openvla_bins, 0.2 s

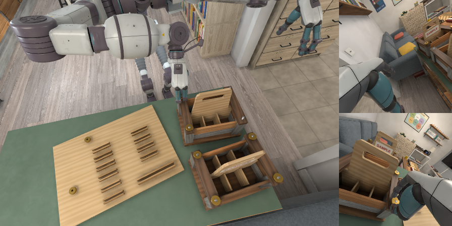R 57 -85 748, 9 51 85, -6 86 -51, 18, tips 22 41 152, 33 78 154, 9 80 154. L 512 -303 684, 8 50 86, -34 -80 49, 119, tips 21 14 152, 30 -130 154, 6 -130 154. Camera 1523, -7 -50 -86

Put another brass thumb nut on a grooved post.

128 128 129 132 156 178 7 128 122 131 129 130 128 128 131 130 128 128 128 128 128 128 255 128 128 128 128 128 128 128 128 128
